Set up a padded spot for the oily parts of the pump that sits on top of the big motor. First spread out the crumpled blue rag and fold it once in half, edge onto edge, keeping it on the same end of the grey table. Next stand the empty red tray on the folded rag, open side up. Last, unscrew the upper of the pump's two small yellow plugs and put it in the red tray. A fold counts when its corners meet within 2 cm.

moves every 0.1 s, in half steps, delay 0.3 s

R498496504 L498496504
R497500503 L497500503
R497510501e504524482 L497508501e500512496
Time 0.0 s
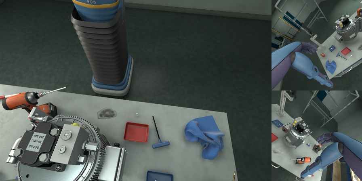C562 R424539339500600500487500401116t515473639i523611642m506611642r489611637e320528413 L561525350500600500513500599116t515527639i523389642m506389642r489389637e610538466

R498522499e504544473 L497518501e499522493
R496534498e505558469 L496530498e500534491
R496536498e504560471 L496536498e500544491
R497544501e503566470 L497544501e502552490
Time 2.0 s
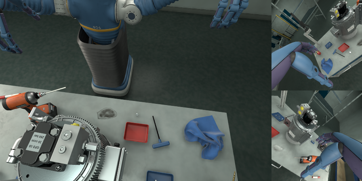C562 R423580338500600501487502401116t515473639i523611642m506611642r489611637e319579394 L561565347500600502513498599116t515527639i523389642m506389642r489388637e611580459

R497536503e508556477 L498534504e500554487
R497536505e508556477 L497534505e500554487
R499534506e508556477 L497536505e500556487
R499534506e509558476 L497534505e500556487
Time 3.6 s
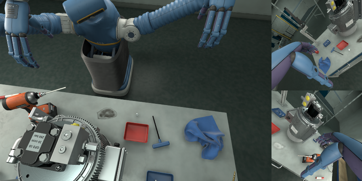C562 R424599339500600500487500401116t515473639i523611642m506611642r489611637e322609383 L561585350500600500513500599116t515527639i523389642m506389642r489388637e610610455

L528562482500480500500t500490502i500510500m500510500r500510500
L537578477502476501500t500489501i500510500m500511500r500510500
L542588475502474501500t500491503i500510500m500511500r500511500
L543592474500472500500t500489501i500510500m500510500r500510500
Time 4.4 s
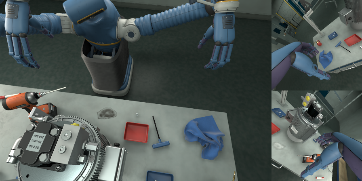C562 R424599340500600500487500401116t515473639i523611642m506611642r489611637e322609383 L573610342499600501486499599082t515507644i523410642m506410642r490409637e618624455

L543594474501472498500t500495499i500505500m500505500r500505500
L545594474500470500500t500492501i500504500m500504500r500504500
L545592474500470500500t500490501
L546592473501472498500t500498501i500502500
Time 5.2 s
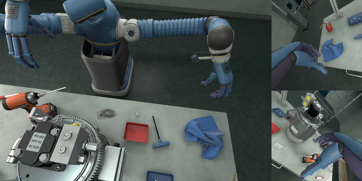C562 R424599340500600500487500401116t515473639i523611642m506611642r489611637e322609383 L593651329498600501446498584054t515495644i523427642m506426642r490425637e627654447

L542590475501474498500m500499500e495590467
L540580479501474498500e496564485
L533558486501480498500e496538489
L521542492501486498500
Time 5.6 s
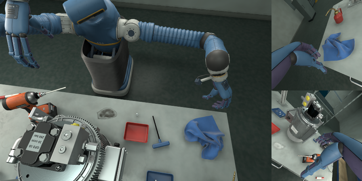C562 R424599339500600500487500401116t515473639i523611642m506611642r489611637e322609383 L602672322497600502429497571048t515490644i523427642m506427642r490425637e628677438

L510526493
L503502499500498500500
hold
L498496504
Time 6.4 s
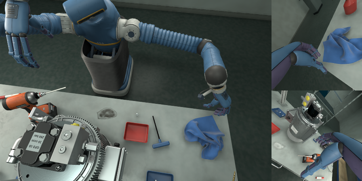C562 R424599340500600500487500401116t515473639i523611642m506611642r489611637e322609384 L608684318497600502420497561050t515491644i523426642m506426642r490425637e627688435

L497492505
L497492505
hold
hold
L511508496
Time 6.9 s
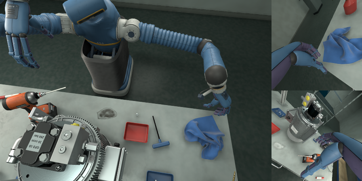C562 R424599340500600500487500401116t515473639i523611642m506611642r489611637e322609383 L608684318497600502420497561050t515491644i523426642m506426642r490425637e627688435

L523524489500498500500
L533540482500496500500
L538546480498496499500
L532544484498496499500
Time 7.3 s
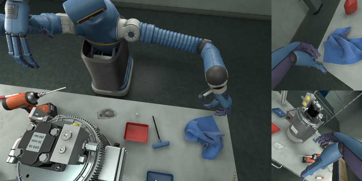C562 R424599340500600500487500401116t515473639i523611642m506611642r489611637e322609383 L609685317497600502420497560050t515491644i523426642m506426642r490425637e627689435

L520540489
L509536495501498498500
L503536499
L500534500
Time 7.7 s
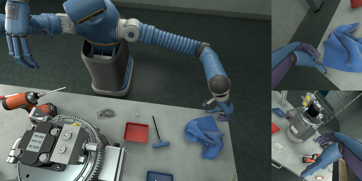C562 R424599339500600500487500401116t515473639i523611642m506611642r489611637e322609383 L616696313497600502419496558050t515491644i523426642m506426642r490425637e626696434

L499530502
L498516504
hold
hold
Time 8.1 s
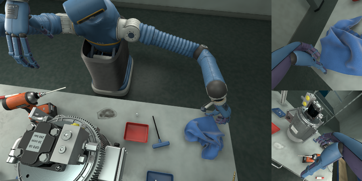C562 R424599339500600500487500401116t515473639i523611642m506611642r489611637e322609383 L617704312497600502418497558050t515491644i523426642m506426642r490425637e625701434

L499494502
hold
L499498502
L499500502
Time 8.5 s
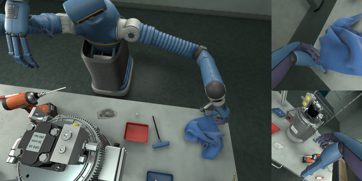C562 R424599340500600500487500401116t515473639i523611642m506611642r489611637e322609384 L617706312498600502418497558050t515491644i523426642m506426642r490425637e624704435

L498502504
L498502504
L497504501
L497502501
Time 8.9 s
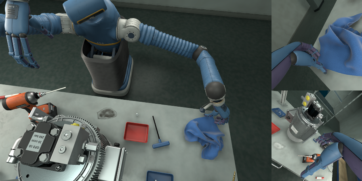C562 R424599339500600500487500401116t515473639i523611642m506611642r489611637e322609383 L617706312498600502418497558050t515491644i523426642m506426642r490425637e624704435

L498504504
hold
Li499500501
hold
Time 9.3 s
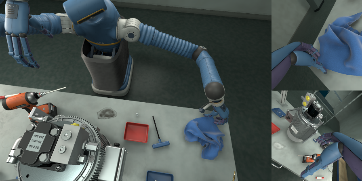C562 R424599340500600500487500401116t515473639i523611642m506611642r489611637e322609383 L617707312498600502418497558050t515491644i523426642m506426642r490425637e624705435

hold
Lt500496500i500502500m500503500r500504500
Lt500495500i500504500m500505500r500505500
L499502502t500495500r500505500
Lt500495500i500504501m500505500r500505500
Lt500495500i500503501m500505500r500505500
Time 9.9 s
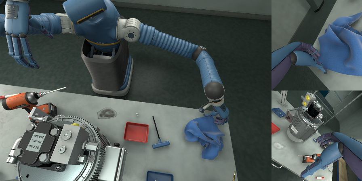C562 R424599339500600500487500401116t515473639i523611642m506611642r489611637e322609383 L617707312498600501418498558048t515490644i523427642m506427642r490426637e624706435

L497502503t500495500i500503501r500505500
Lt500495500i500504500m500505500r500505500
Lt500495500i500504500m500505500r500505500
L499504502t500495500i500504501m500505500r500505500
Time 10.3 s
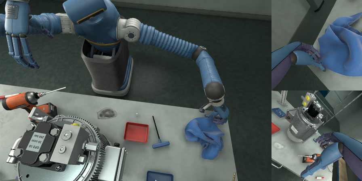C562 R424599340500600500487500401116t515473639i523611642m506611642r489611637e322609383 L617707312498600501418498558034t515482644i523433642m506434642r490434637e624706435

Lt500495500m500505500r500505500
L499502502t500495500i501503501m500505500r500505500
Lt500495500i501503501m500505501r500505500
Lt500495499i500503500m500505500r500505500
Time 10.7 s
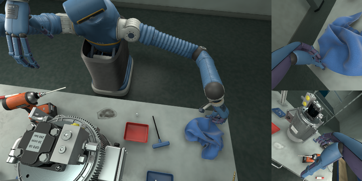C562 R424599340500600500487500401116t515473639i523611642m506611642r489611637e322609383 L617707312498600502418497558023t515477644i522438641m506440642r490440637e624706435

L498502504i500503501m500505500r500505500
Lt500495500i500503501m500506500r500505500
Lt500495500i500503501m500505500r500505500
Li500503501m500506500r500505500
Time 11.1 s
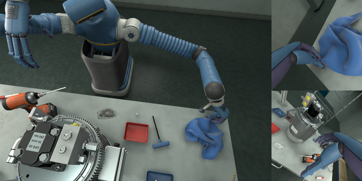C562 R424599340500600500487500401116t515473639i523611642m506611642r489611637e322609383 L617707312498600502418497558014t515473644i523443642m506445643r490446637e624706435

Li500503501m500506500r500505500
L499504502t500496499i501503500m500506499r500505500
Li501504500m500505499
Lt499500500i500504500
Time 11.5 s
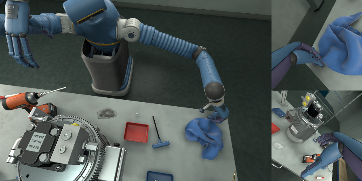C562 R424599340500600500487500401116t515473639i523611642m506611642r489611637e322609383 L617707312498600502418497558001t515468644i522450642m506453643r490453638e624706435

L497502503i500504500m500502499
Lt500493500i499502499m500503498
Lt501480498i498506496m500505496
Lt502468495i496512493m499508495
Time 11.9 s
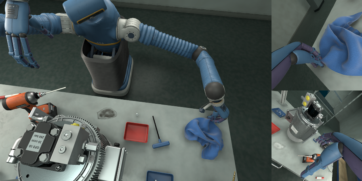C562 R424599340500600500487500401116t515473639i523611642m506611642r489611637e322609383 L618707312498600502418497558000t515468644i524453642m506455643r490458638e624706435

L499502502t502466494i496514493m499510495
Li496514493
hold
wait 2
R498492504 L499498502
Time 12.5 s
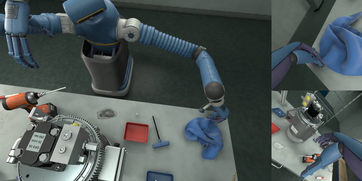C562 R424599340500600500487500401116t515473639i523611642m506611642r489611637e322609383 L617707312498600502418497558000t514467644i522453641m506456643r490458638e624706435

R499480506498500499500e504488500 L498484504498500499500e495500496
R498464510e503472503 L498468504e492492494
R499450513497500501500e503456508 L500448504497500501500e492474494
R496446509e505454509 L500442504e492464494
R497442503e507454508 L498442504500500500500e492464490
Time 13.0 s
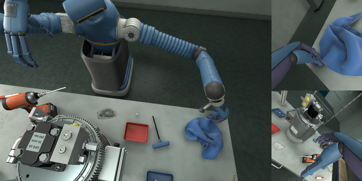C562 R424597340500600500487500401116t515473639i523611642m506611642r489611637e322608384 L617706312498600501418497558000t514466644i522453642m506456643r490458638e624706435

R498450499e506456507 L497448501e491466491
R499456502e504456506 L497454501e492466494
R497458503498500499500e501458507 L499456502i497516492e491466496
R497456503e501458507 L499454502e491468496
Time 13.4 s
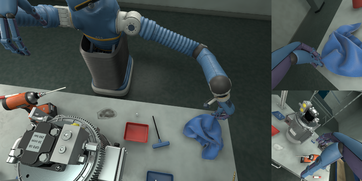C562 R424584341500600499487499401116t515473639i523611642m506611642r489612637e323597387 L617694313497600500418497558000t514466644i522453642m506455643r490458638e622699434

R497456501e504456506 L499456502t503469494m500512493e489468495
R498454499e506454507 L497452501e489468495
R497454501e506454507 L499452502e489468495
R497458501e504458506 L499456502t502468494i495517492m498513493e489470495
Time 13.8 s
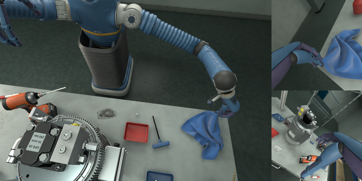C562 R424575342500600498487498401116t515473639i523611642m506611642r489611637e322587390 L617685312497600500418497558000t514465643i523453642m506454644r490458638e621691433

R498460499e506460505 L497458501e489470495
R498462499e507462503 L497460501e489472495
R498464499502500501500e505462503 L499462502e487474494
R496460498e505460503 L499462502e485474493
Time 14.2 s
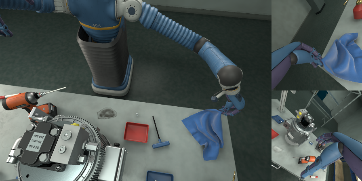C562 R424566341500600498487498401116t515473639i523611642m506611642r489611637e322577392 L617676312497600500418497558000t514464643i522452643m507454644r490458638e619683432

R496462498501500498500e503460503 L498460504501500498500e485474493
R496472498e501468503 L497472503e484480492
R496486498e504484495 L497486501503500499500e484496491
R497496497 Le487508490
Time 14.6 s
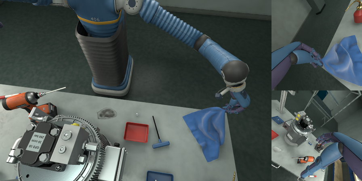C562 R424558340499600500487499401116t515473639i523611642m506611642r489612637e322567394 L618668312497600500418497558000t514464643i521451643m506453644r490458638e617677432

R499502497502500501500
L499494502
hold
R497492507498500499500
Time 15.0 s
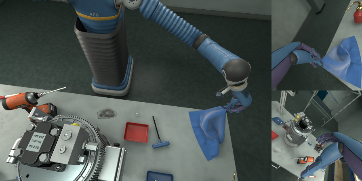C562 R423557339500600500487500401116t515473639i523611642m506611642r489611637e322563395 L617666312497600502418497558000t513464643i521451643m506453644r490458638e614675431

L498490504
hold
hold
hold
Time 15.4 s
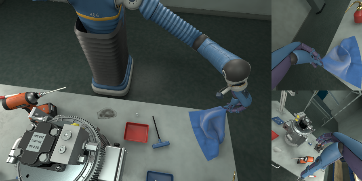C562 R424557339500600500487500401116t515473639i523611642m506611642r489612637e322563395 L617666312498600502418497558000t513464643i521452643m506453644r490458638e614675431

hold
hold
hold
hold
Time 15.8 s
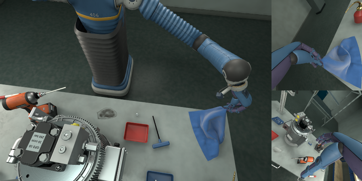C562 R424557339500600500487500401116t515473639i523611642m506611642r489612637e322563395 L617666312498600502418497558000t513464643i521452643m506453644r490458638e614675431

hold
Li498518491
hold
hold
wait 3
